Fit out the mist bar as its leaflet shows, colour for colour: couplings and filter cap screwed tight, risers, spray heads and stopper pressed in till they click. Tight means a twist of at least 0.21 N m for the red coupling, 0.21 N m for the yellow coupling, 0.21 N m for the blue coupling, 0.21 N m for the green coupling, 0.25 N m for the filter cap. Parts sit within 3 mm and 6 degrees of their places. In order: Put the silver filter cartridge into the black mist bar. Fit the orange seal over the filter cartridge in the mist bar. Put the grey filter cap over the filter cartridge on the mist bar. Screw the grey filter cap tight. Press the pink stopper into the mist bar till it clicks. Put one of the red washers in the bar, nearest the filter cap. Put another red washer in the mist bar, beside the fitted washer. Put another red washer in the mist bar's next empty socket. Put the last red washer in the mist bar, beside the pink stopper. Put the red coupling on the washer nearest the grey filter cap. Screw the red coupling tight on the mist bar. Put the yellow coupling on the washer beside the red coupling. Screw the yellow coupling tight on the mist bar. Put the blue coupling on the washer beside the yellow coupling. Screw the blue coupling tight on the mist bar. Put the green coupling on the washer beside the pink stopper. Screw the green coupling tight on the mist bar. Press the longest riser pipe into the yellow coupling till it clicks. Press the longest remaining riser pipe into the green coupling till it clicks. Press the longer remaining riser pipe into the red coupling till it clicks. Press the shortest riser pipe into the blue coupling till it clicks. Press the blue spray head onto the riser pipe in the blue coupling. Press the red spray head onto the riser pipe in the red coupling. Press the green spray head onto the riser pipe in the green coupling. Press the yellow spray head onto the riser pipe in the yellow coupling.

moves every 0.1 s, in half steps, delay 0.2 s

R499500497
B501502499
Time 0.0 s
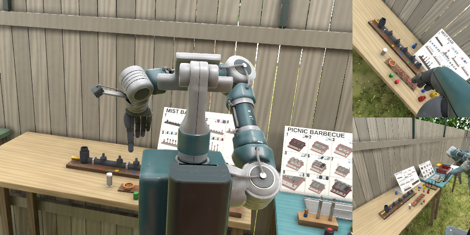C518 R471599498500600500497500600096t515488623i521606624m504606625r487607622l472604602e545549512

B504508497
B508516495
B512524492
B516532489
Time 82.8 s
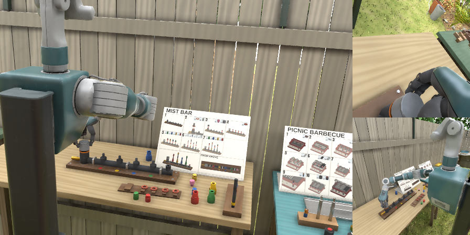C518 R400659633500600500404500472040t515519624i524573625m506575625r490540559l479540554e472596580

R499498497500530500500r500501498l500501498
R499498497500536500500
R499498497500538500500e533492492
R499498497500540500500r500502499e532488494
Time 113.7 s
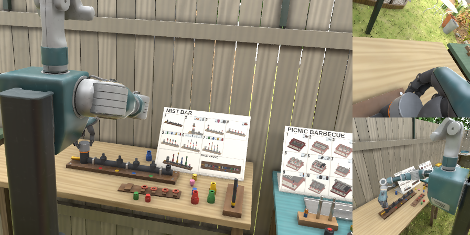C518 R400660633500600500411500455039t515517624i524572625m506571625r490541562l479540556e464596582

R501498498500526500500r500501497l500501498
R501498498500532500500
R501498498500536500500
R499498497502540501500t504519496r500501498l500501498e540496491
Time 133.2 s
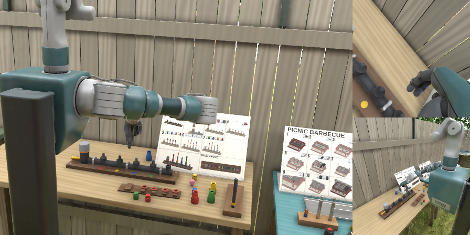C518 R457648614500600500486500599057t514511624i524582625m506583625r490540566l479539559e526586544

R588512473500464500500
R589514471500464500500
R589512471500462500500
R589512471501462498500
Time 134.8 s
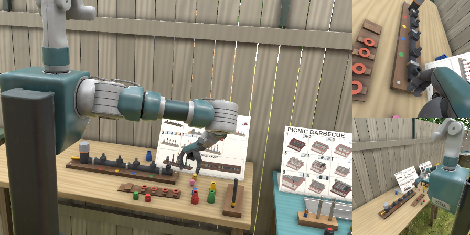C518 R523667595500600500416500554057t514511624i524582625m506583625r490540566l479539559e537581512

R508520497
R503510499
R498504499
hold
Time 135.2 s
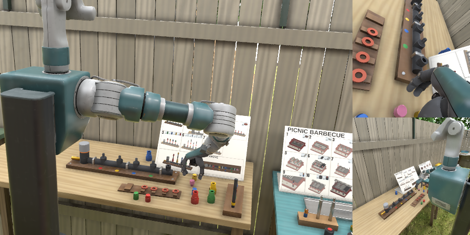C518 R526673595500600500416500554057t514511624i524582625m506583625r490540566l479539559e536585514

hold
R497502496t501504500i500497500m500497500
R496506498t501510500i500491500m500491500
R496512498t501502500i500499500m500499500
R497516501t500508500i499497500m500497500r500500499l500500499
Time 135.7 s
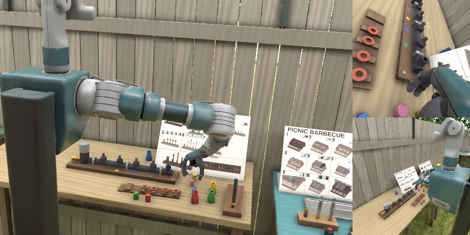C518 R526674595500600500416500554054t515512624i524581625m506581625r490540566l479539559e536585515

R497520501t500502500i500496500m500497500r500500501l500500501
R496520500t500504500
R496516498t500503500i500495500m500495500r500500501l500500501
R498508499t500502500i500498500m500499500
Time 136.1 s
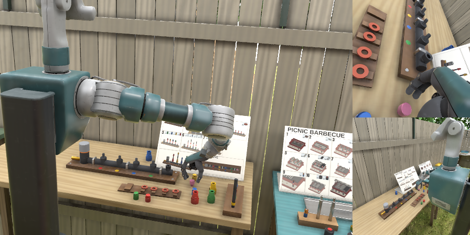C518 R525678595500600500416500554041t515519624i524575626m506576625r490540566l479539559e535587516

R496504498t500509499i499495499m500496499r500500497l500500498
R496500498t500499500i500499500m500500501r500500499l500500499
Rt500505499i500496499m500496499r500500499l500500499
Rt500497501i500502501m500500501r500500501l500500501
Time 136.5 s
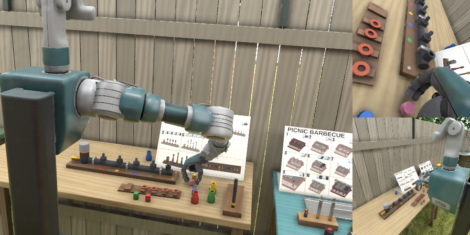C518 R525680595500600500416500554032t515524624i523570625m506572625r490540565l479539559e535588517

Ri500501500
hold
Rt500504500i500495500m500495500
Rt500506500i500495500
Rm500494500
Rt500505500i500495500m500495500
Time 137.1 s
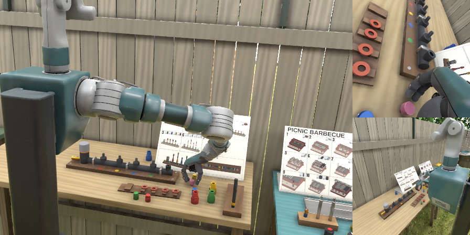C518 R525680595500600500416500554033t515523625i523570625m506571626r490540566l479539560e535588517

Rt500504500i500495500m500495500
Rt500504500i500495500m500494500
Rt500504500i500495500m500494500
Rt500499500i500495500m500500499
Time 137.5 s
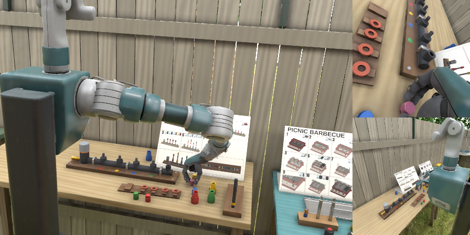C518 R525680595500600500416500554019t515529625i523563626m506564626r490540566l479539560e535588517

Ri500494500
Rt500506498i500499499m500496498
Rt501512497i499498499m500493499r500500498l500500498
Rt501510498i499500499m500495499r500500497
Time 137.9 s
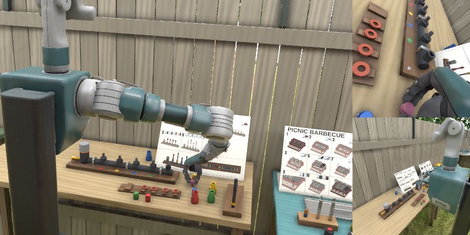C518 R525680595500600500416500554017t515528625i524559626m506562625r490540566l479539560e535588517

Rt500510498i499498499m500495499l501500497
Ri500497499m500494498r500500497
Rr500500497l501501498
R496492498l500500498
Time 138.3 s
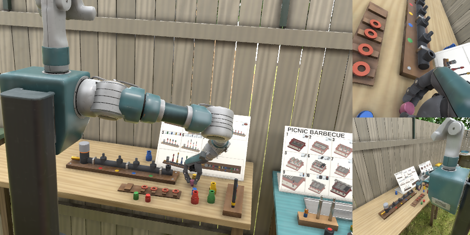C518 R525680595500600500416500554015t516530625i523560626m507561626r490540563l479539558e535588517

R496482498r500500497l500500498
R498466499l500500498e504482496
R498456499t500510497m499493497r500501497l500501498e506478492
R492448503502502501500l500501498e507478490
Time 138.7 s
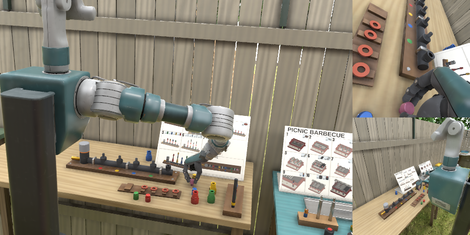C518 R525678595500600500416500554015t516530625i524559625m507561626r490540560l479539555e535588516

R486448506500504500500i499496499l500501498
R475452514500512500500r499501498
R461460523500520500500l500501499
R454466528500524500500m500493497l500501499
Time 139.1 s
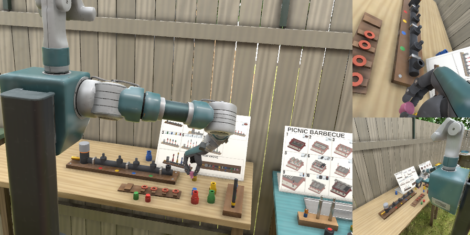C518 R524669596500600500417500556014t516531624i524559625m506561626r490541558l479541553e537582514

R452468529500524500500t500511498r500502499
R450468528500524500500
R450470528500524500500t500511497m500492497
R450472528502522501500
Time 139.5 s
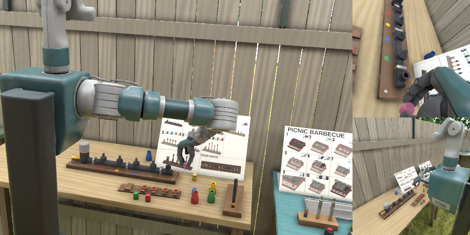C518 R516662601500600500426500568014t516530625i524559626m506561626r490542556l478542551e537580513

R451478527502522501500
R456494520500520500500e497490523
R458506517500516500500
R466514514500512500500
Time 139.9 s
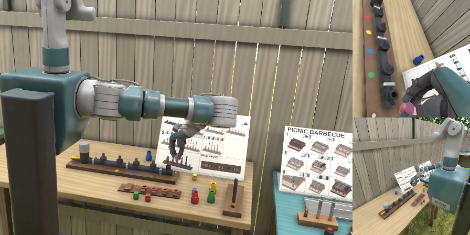C518 R507656608500600500438500579014t516531625i524559626m507561626r490543556l478542551e537578515

R472518506500508500500
R483518503
R491518500500502500500
R496516498
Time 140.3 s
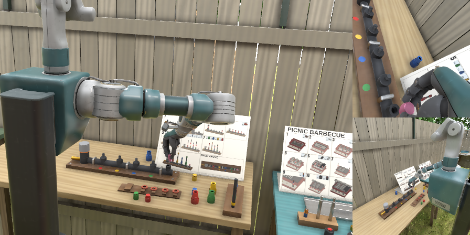C518 R500659611500600500446500584014t516531625i524559626m507561626r490543556l478542551e536577520

R496510498
hold
R496500498
hold
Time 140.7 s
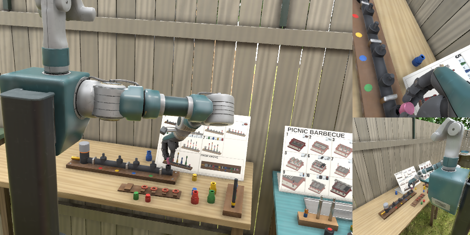C518 R499662611500600500447500585014t516531625i524559626m507561626r490543556l478542551e536578521

hold
R496500498501500498500
R496502498501500494500
R495504497503500490500m499491496
R493504496503500490500
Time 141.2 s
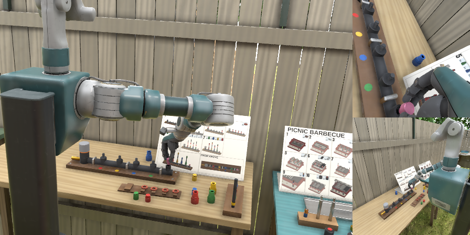C518 R499663611501600500447500585014t516531625i524559626m507561626r490543556l478542551e536579521

R493502496503500490500
R493502496
R495500497500500496500
hold
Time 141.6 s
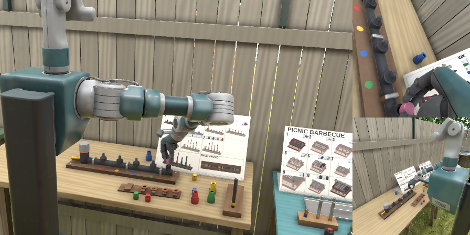C518 R499664611507600502447502585014t516530625i524559625m506561626r490543556l478542551e536578522

hold
hold
R498500499
R496502500
R496502500
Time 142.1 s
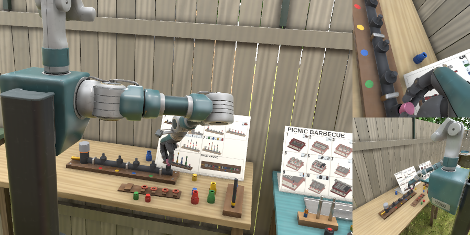C518 R498664611509600502447503585014t516530625i524559625m506561626r490543556l478542551e535578522

R496504498
R498504499
R496506498
R498504499
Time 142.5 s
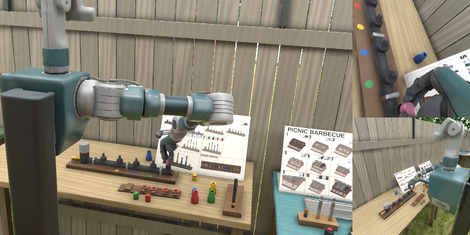C518 R498665611508600502447503585014t516530625i524559625m506560625r490543556l478542551e535578523

R498502499
hold
hold
Rt499514496i499496498m499490495
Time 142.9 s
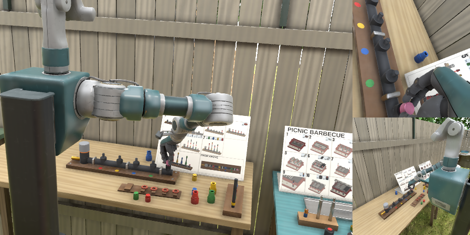C518 R499666611508600502447503585014t516530625i524559625m506560625r490543556l478542551e535579523

Rt500523492i498492496m499486493r500499501l500500501
R496500498t501529489i498489496m499484492
R496502498i498489496
R496504498r500501499l500500499
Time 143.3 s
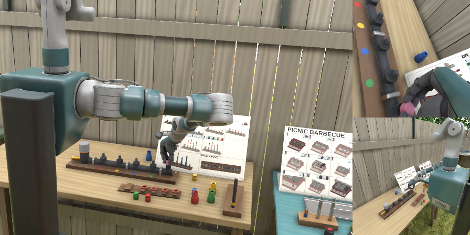C518 R499666611508600502447503585013t516531625i523558625m506560625r490543556l478542551e535579523

R496506498m500484492
R496506498t500528489
R496506498
R496506498
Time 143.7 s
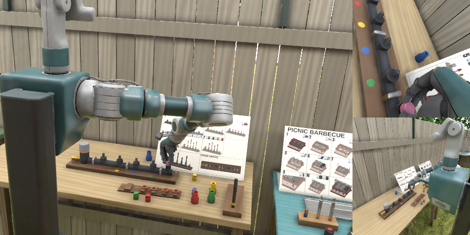C518 R499667611509600502447503585013t516531625i524558625m507560625r490543556l478542551e535579523

R496508498
R498510499
hold
hold
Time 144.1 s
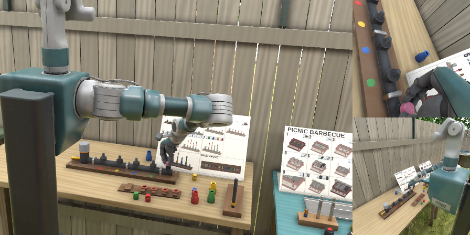C518 R498667611509600502447503585013t516531625i524557625m508560625r490543556l478542551e535579524

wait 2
R498510499t502539481i497486494m497480488
R499512497t503541480i497485494m497479488
R499514497t503541479m497478488
R497516496
hold
R498516499
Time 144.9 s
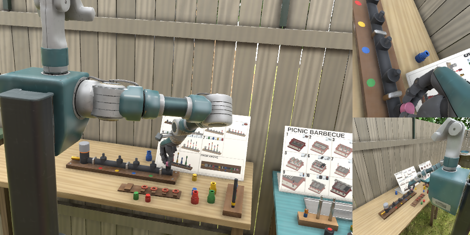C518 R498667611508600502447502585012t516531625i523557625m507560625r490543556l478542551e535580524

hold
Rt505541479i497483492m499480490
hold
hold
R500514500t504535484i497487494m503485493
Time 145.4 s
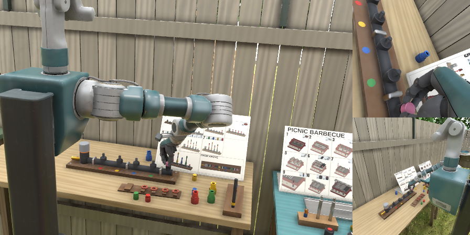C518 R498667611508600502447502585011t515531624i524556624m504559624r490543556l478542551e535580524

R500510500t502527490i497491497m504490496
R498508499t501519494i498494498m504493497
R496504498t499515496i498495499m502494498
R496502498t499512497i499496499m501494498
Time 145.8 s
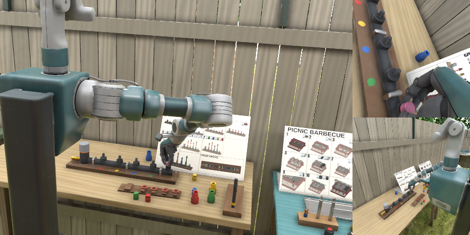C518 R499667611509600502447503585011t517532624i524558625m504559625r490543556l478542551e535580524

R496498498t499511497i499497499m500495498
R496496498t499510497i499498499m500496498
R496492498t499509498i499499499r500500501l501500501
R496490500t499507498m501496498r500499502
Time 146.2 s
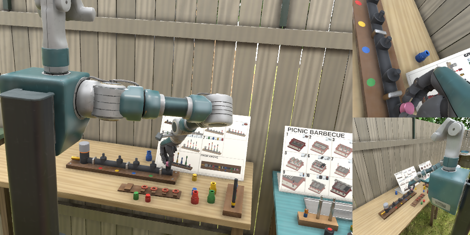C518 R499667611509600501447503585013t517530625i524558625m505559625r490543556l478542551e535580523

R496490500i499499500l501499502
Rt499506499m500496499r500499502
Rr500499502l501499502
Rr500499502
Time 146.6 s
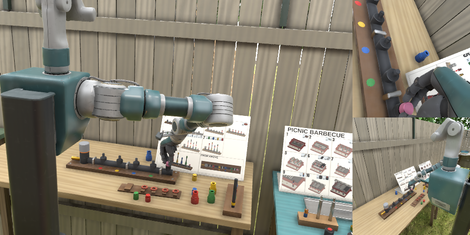C518 R499666611509600501447503585015t517530625i524560625m506560626r490542557l478541552e535579523

Rl500499502
Rt500505499m500497499l500500501
Rt500502500i500499500m500499500l500500499
Rt500499500i500501500m500501500r500500499
Rt500499500i500502500m500501500
Rt500498500i500503500m500502500
